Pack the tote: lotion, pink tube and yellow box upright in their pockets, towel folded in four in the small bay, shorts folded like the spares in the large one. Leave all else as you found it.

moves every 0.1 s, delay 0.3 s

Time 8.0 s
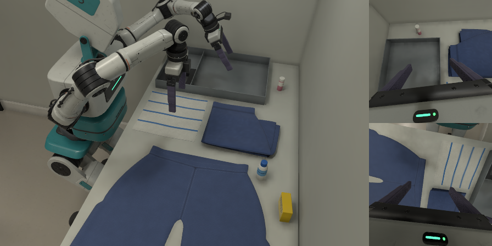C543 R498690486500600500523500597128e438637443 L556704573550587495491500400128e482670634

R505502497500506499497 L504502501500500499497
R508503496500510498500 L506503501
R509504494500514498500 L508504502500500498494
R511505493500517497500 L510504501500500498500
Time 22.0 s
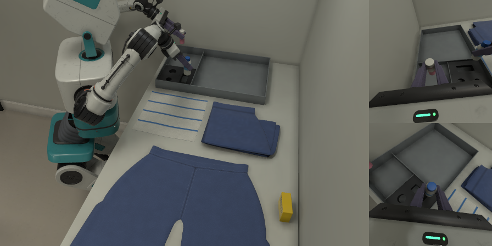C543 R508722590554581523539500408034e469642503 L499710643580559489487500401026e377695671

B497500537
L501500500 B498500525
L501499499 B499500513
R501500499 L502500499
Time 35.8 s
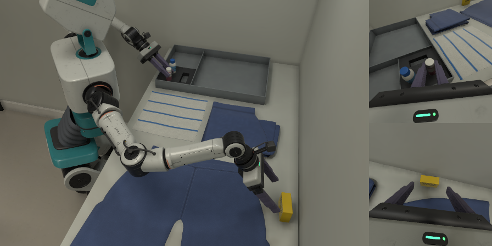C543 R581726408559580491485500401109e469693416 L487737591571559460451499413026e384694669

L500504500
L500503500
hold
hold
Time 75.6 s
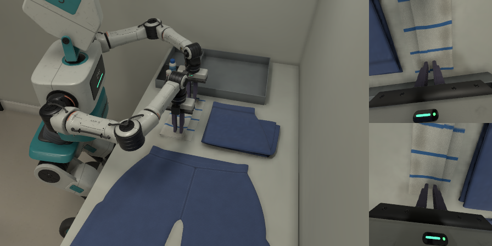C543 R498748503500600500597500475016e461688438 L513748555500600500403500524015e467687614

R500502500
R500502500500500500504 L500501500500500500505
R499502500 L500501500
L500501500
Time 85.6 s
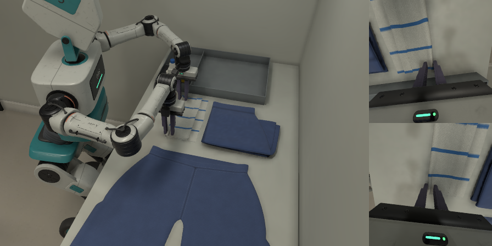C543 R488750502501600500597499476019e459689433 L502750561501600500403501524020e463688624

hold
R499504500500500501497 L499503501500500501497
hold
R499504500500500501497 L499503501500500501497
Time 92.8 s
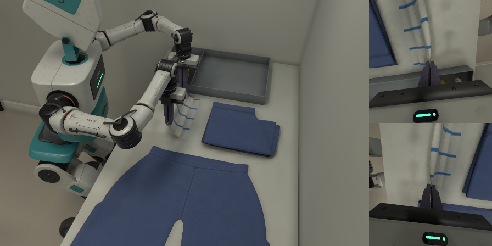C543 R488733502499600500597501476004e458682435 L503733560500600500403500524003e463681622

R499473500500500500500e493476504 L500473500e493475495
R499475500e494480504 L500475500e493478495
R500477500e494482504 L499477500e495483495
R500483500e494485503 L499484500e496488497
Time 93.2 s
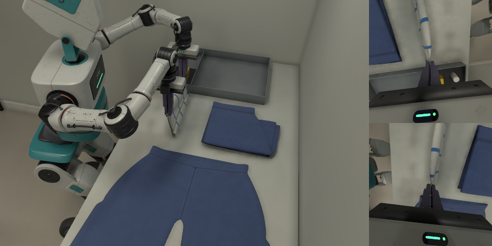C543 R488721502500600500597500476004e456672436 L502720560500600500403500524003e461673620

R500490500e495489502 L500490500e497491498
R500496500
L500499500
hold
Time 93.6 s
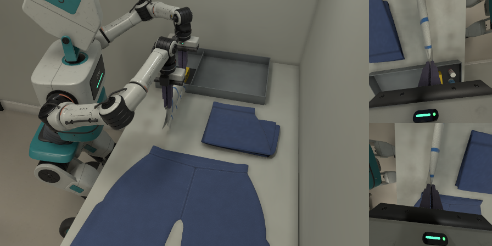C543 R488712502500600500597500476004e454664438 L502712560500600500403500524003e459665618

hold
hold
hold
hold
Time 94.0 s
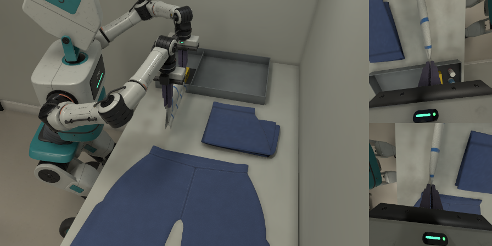C543 R488711502500600500597500476004e453662438 L502711560500600500403500524003e458664618

hold
hold
hold
hold
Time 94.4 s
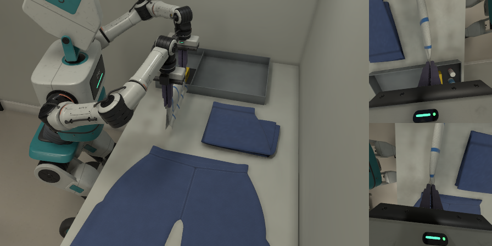C543 R488711502500600500597500476004e453662438 L502711560500600500403500524003e458664618

hold
hold
hold
hold
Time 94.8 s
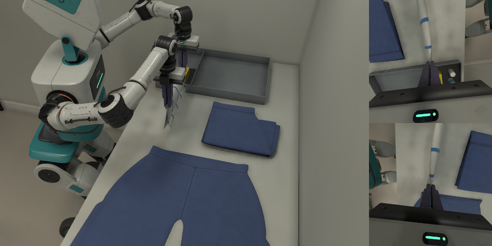C543 R488711502500600500597500476004e453662438 L502711560500600500403500524003e458664618

hold
hold
hold
hold
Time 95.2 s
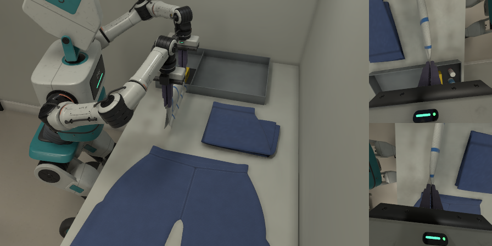C543 R488711502500600500597500476004e453662438 L502711560500600500403500524003e458664618

hold
R503500500 L503500500500501500500
R507500499500500499500 L507500499
R511501497 L511501497
R514501496 L514502496500500499500
R516502496 L516502496
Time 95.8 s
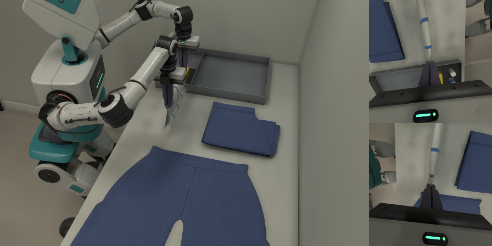C543 R489711502500600500597500476004e453662438 L503711560500600500403500525003e459664617

R517502496 L517502497
R517502496 L517502496
R517502496 L516502496
R517502496 L516503496
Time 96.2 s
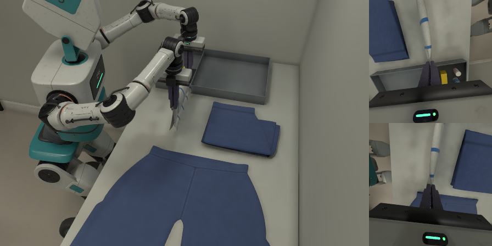C543 R495712500500600500597500476004e454663440 L509712559500600500403500525003e461665613

R516504496 L516504496
R511508497499500498500 L513508497500500499500
R505512499 L507512498500500498500
R498514501500500497500 L499514501499500497500
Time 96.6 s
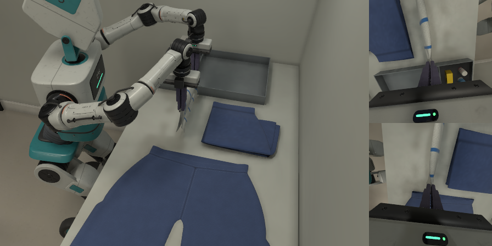C543 R502713499500600500597500476004e456665442 L517713557500600500403500525003e463666607

R493514502500501497500 L493514502499500497500
R490513502499501497500 L490513502499500497500
R489513502499500497500 L489513502499500497500
R489512502499500497500 L489512503499500497500
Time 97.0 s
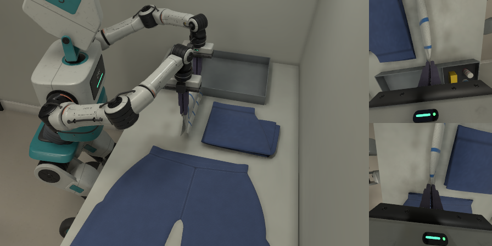C543 R504718498504600499597496476004e456667441 L518718556503600499403503525003e464668606

R489511503499500497500 L489511503499500496500
R488511503499500496500 L488511503499500496500
R488511503499500496500 L488511503499500496500
R488511503500500496500e496498494 L488511503499500496500
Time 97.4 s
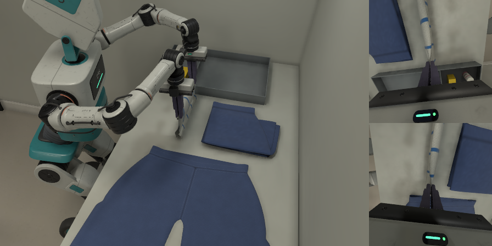C543 R499724499508600498597491476004e455668438 L514724557508600498403508525003e462670615

R488511503500500496500 L488510503499500496500e491500516
R488510502499500496500 L488510503499500496500
R488510502499500496500 L488510503499500496500
R488510503499500496500 L488511503499500497500
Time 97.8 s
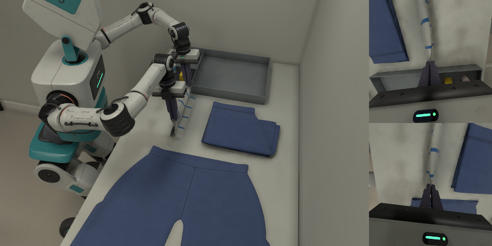C543 R494729501515599497596485476004e454668435 L508729559515599497404515525003e459672623

R488511503499500497500 L488511503498500497500
R488511503499500496500 L488511503499500496500
R487511503499500496500 L488510503499500496500
R488510503499500496500 L488510503499500496500
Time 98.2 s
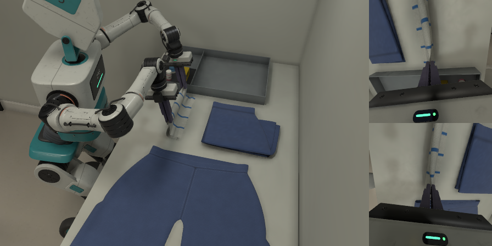C543 R488733502521598495595478476004e453668433 L503733560521598495405521524003e456673630

R488510503499500496500 L488511503499500496500
R488511503499500496500 L487511503499500496500
R488511503499500496500 L488510503499500496500
R488511503499500496500 L488510503499500497500
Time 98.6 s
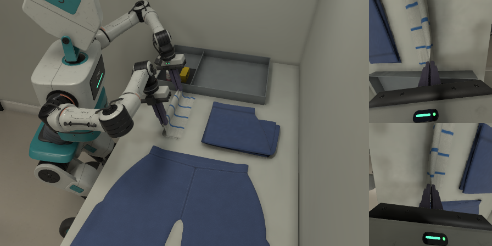C543 R483738503527596493593472476004e453668434 L498738562527596493407528524003e452675635

R488510503499500496500 L488511502499500497500
R488510503499500496500 L488511503499500496500
R488510503499500496500 L488510503499500496500
R488509502499500497500 L489509503499500496500
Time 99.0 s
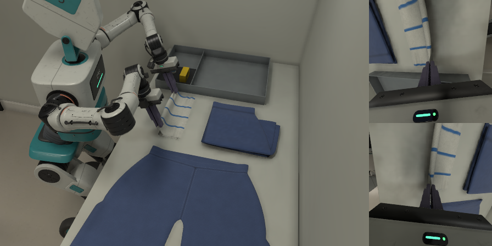C543 R478743505534594492591465477004e454668436 L492743563533594492409534523003e449677640

R490508502499499497500 L490508503499500496500
R493505502 L492505502499500497500
R495502501499500498500 L495502501
R497501500
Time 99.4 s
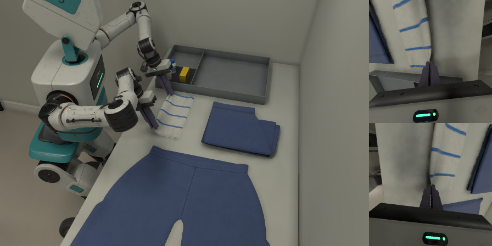C543 R473747506539592490589460478004e456668439 L487747564539592490411540523003e447680644

L499500500500500500500
R500500500
hold
hold
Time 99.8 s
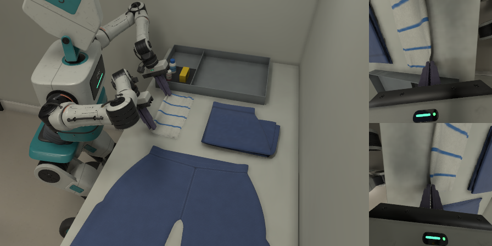C543 R471748506541590489588457478004e457668442 L486748565541591490412542522003e445681645

hold
R500500500501500500504 L500500500500500499504
R499499500501500500511 L500499500500500499511
L499499501
R499498501500501500509 L498498501500500500520
R498498501
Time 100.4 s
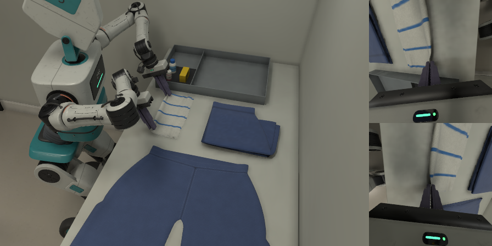C543 R471748506541591490588458478004e457668442 L485748565541591489412543522003e445681645

R498498500500500500503 L498499500500500500503
R499499500 L499499500
L499499500
hold
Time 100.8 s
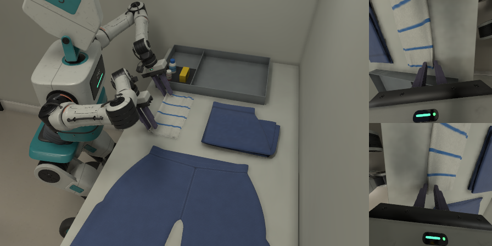C543 R470747507541591490588458477023e457668442 L485747565541590489412543522023e445681646

L500500500
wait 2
R498496500 L497493500e498493499
R496492500499499500503 L494485500500499500504
R495487500e496490501 L491475500500498500500
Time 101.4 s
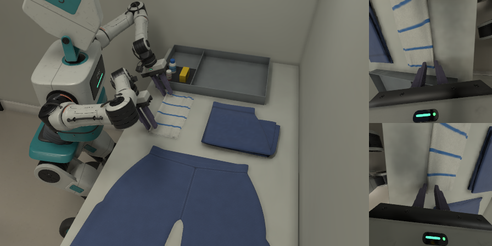C543 R470747507541591490588458477026e457668442 L484747565541590489412543522026e444681646

R494484501e494487500 L489469499499497500507
R493481500 L492473494496493499500
R493480497500501501506 L497482490493488498510
R494481493501502501500 L501490487492486498500
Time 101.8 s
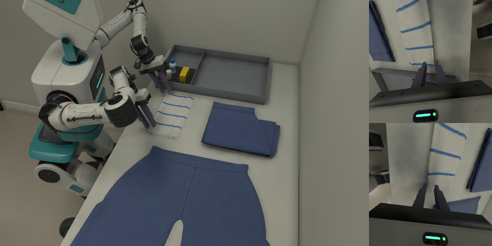C543 R469744507541591490588458479026e456665442 L482741565542590490412543521026e443677646

R495483490501502501503 L503494487491485497503
R497486486501503501500 L504496487491485497500
R499489482502504501503 L504497487490486497500
R500492480502504502500 L504497486490486497500
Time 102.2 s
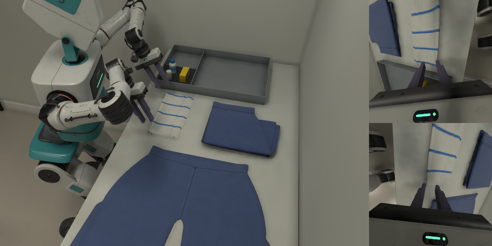C543 R466735506540591490588458477032e453661440 L480732561546588489411546503036e444672644

R501493480502504502500 L504497486490486497505e508493489
R501494479502504502500 L504497487490486498500
R501494479502504502505 L504496487489486498503
R502494479501504502500 L503497487489486498500
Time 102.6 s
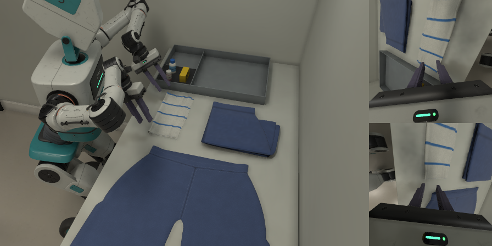C543 R465730498538592491587461472038e447661430 L482730555552584487416548477039e448671639

R502494479501504502503 L503497487489487497503
R501494479502504501500 L504497487489487497500
R501494479502504501503 L504497487489487498500
R501494479501504502500 L504496487488487498500
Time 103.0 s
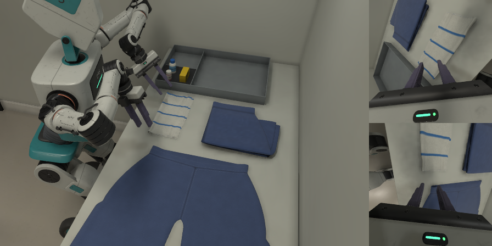C543 R465727489535593491587464465043e441664420 L483729550558581486425545452047e451669634

R501493480501504502503e483505484 L504496487488487498505
R501493480502504502500e482505485 L504497488488488498500
R501494479502505502503 L504499488488488497500
R502495479501505502500 L505502488487488497500
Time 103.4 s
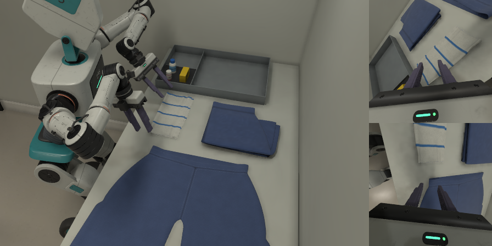C543 R465725480532594492585468459049e434668411 L485727544563576485438537431050e455669628

R502494479501504502500 L506505489487489498504
R501493479501504501500 L506508490487489498500
R501494480501504501505 L507510490487489497500e509510487
R501495481501504502500 L507511491488490497500
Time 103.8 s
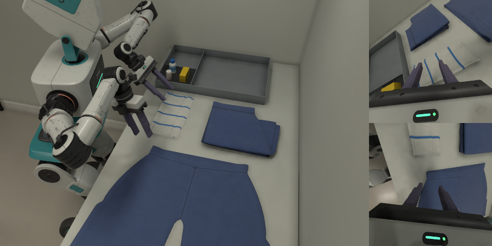C543 R466722471529595493583471453055e426671405 L487727538569570483454525415055e459670622

R501495483501503502500 L507510492489491497500
R501496488501502501500 L505507495491494498500
R501497492500502500500 L503504497495497499500
L502502499498498500500
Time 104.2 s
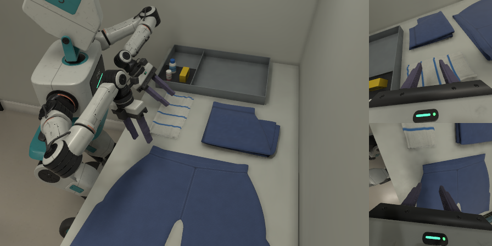C543 R466719462526596493581475447060e420675400 L490731534574565482470509405059e463675616

hold
hold
hold
L500503500499501500500
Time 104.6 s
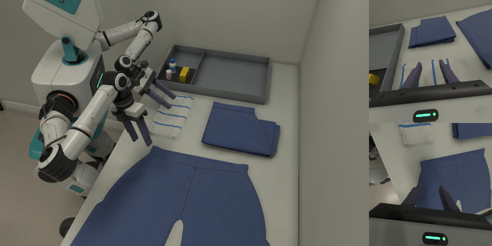C543 R466718458525597494580476445060e417676399 L492733532577562482476501403059e465679614

L501507499499501500503
L502512499
L503514499500500500504
L503516499
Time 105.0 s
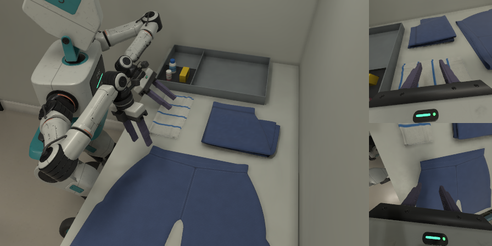C543 R467718458525597493580475445060e418676399 L492734532576562481476500403059e465679615

L504517499500500500505
L503517499e502507497
L503515500
L502510500
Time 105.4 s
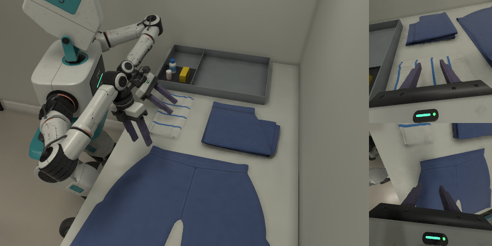C543 R467718458525597493580475445060e418676399 L493741532576562481476500403064e466683614

L501506500
L501503499
hold
L500500500
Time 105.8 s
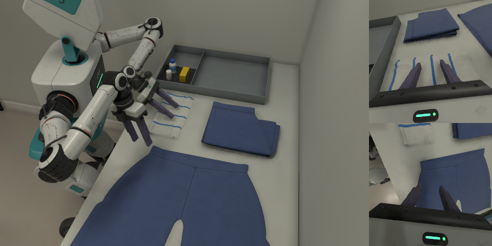C543 R467718458525597493580475445060e418676399 L494746532576562481476500403064e467686614

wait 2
L500502500
L500503500
L500504500
L500504500
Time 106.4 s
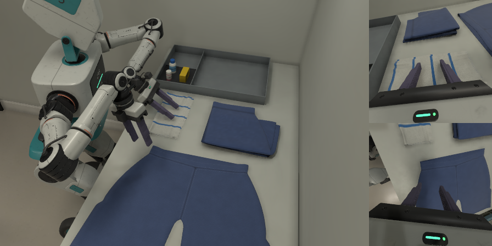C543 R467718458525597493580475445060e418676399 L494747532576562481476500403064e467687613

L500504500
L499505500
L499506500
L500506500500501501493
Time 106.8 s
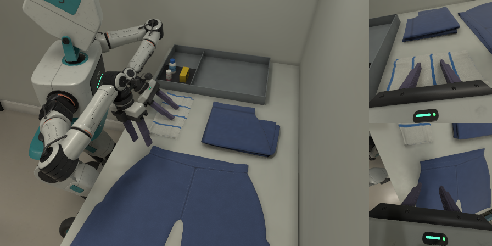C543 R467718458525597493580475445060e418676399 L494748532576561481476500403064e467688613

L500505500
L499505500500500501500
hold
L499505500500500502495
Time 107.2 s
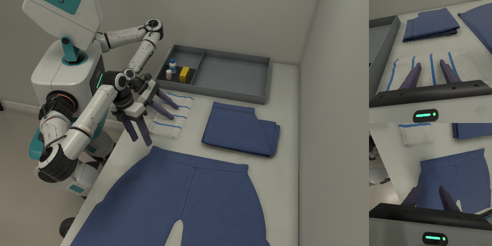C543 R466718458525597493580475445060e418676399 L494748531577560480475500403064e467688613

R500500500
L500505501500500502494
hold
L499505500500500501495
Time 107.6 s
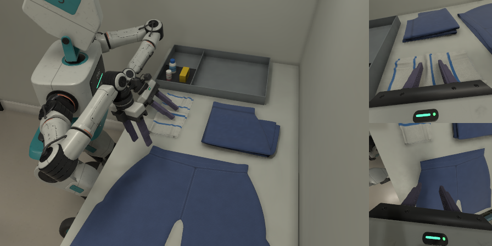C543 R466718458525597493580475445060e418676399 L494748531577560480475500403052e467689613

hold
L499505500500500502494
hold
L499505500501500502494
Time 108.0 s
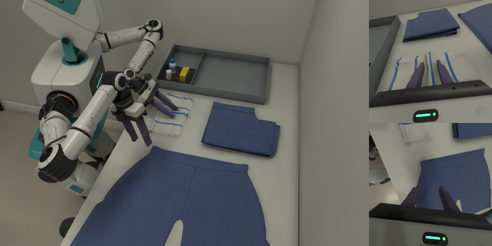C543 R466718458525597493580475445060e418676399 L495748532577560480476500403042e467689613

hold
L499505500500501501495
hold
L500505501500500502494
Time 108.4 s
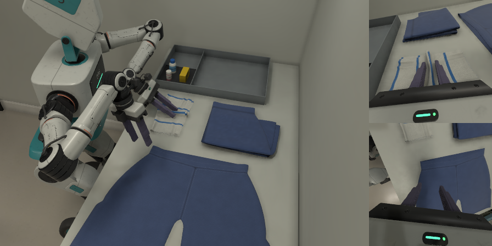C543 R466718458525597493580475445060e418676399 L494748532577561481476500403030e467689613

hold
L499505501501500501495
hold
L499505500500500502494
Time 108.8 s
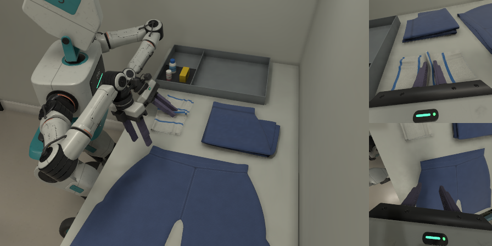C543 R466718458525597493580475445060e417676399 L494748531577560480475500403020e467689613

L499506500500500502500
L499506500500500501497
hold
L499505500501500502500
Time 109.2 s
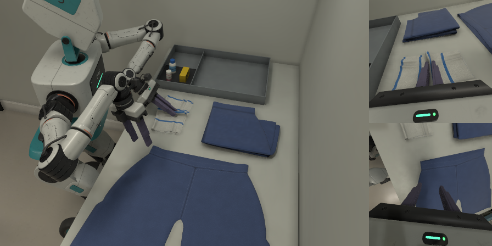C543 R466718458525597493580475445060e418676399 L494748531577560480475500403010e467689613

hold
hold
hold
hold
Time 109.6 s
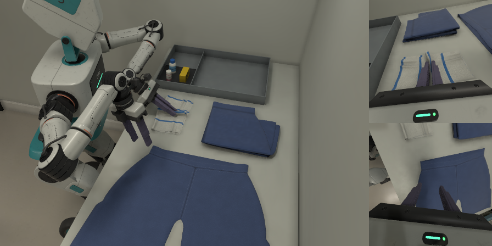C543 R466718458525597493580475445060e418676399 L494748531578560480476500403009e467689613

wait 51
L499502501501501503500
L499497501
L500488500
L500480500
L500477500
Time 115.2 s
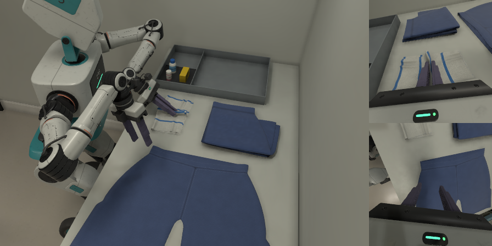C543 R466718458525597493580475445060e418676399 L494748532576562481475500403009e467688613

L501477500e496483502
L501476500
L501476500
L501476501
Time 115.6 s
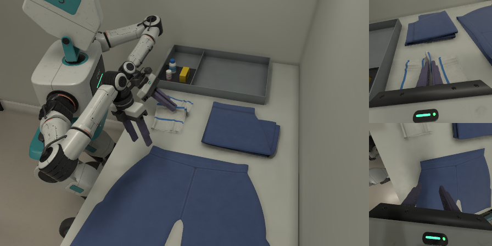C543 R466718458525597493580475445060e418676399 L494739532576562480475500403008e466684615

L501476501
L500476501
L500476502
L501476503
